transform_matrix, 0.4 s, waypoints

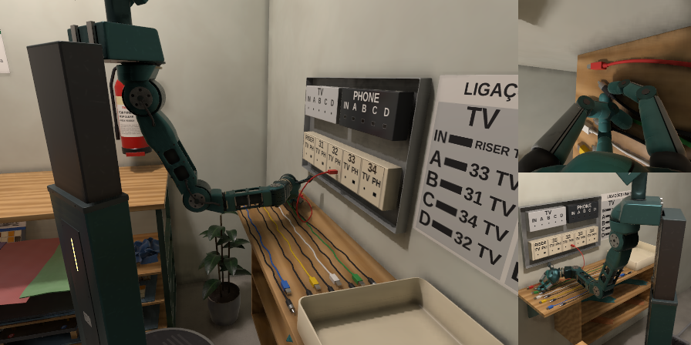R 587 -205 17, 74 21 -64, -61 -18 -77, 21, tips 0 29 107, 13 7 150, -10 6 151. Base. Camera -421 -826 493, 75 60 -30, 63 -78 1
matrix: 0.279 -0.611 0.741 0.587 -0.960 -0.178 0.215 -0.205 0.000 -0.771 -0.636 0.017; gripper: 0.021; thumb: 0.000 0.029 0.107; index: 0.013 0.007 0.150; middle: -0.010 0.006 0.151
base: 0.000 0.000 0.000

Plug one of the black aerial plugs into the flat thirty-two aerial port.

matrix: 0.279 -0.615 0.737 0.587 -0.960 -0.180 0.213 -0.206 0.002 -0.768 -0.641 0.012; gripper: 0.006; index: 0.000 0.000 0.143; middle: 0.005 -0.002 0.141
